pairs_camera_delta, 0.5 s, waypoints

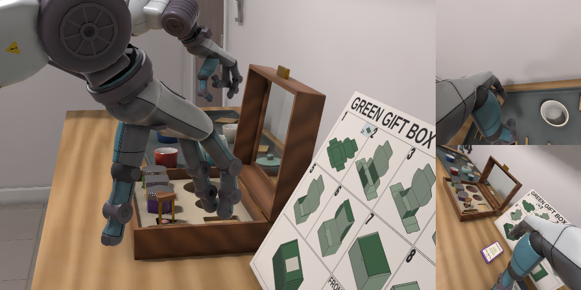R -56 78 715, -1 97 25, 74 -16 65, 119, tips 21 -14 152, 30 130 154, 6 130 155. L 5 -129 1739, 0 97 24, -73 17 -67, 35, tips 23 -20 140, 23 -96 142, 9 -55 93. Base. Camera 423, 1 -97 -26

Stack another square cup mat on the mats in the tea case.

R: position x=+0 y=+0 z=+0 thumb thumb_x=+0 thumb_y=+0 thumb_z=+0 index index_x=+0 index_y=+0 index_z=+0 middle middle_x=+0 middle_y=+0 middle_z=+0 | L: position x=+21 y=-15 z=+116 rotation rx=+0.6 ry=-22.0 rz=-4.5 grip=+1 thumb thumb_x=+0 thumb_y=+0 thumb_z=+0 index index_x=+0 index_y=+0 index_z=+0 middle middle_x=+0 middle_y=+0 middle_z=-1 | base forward=+0 left=+0 turn_left=+0.0
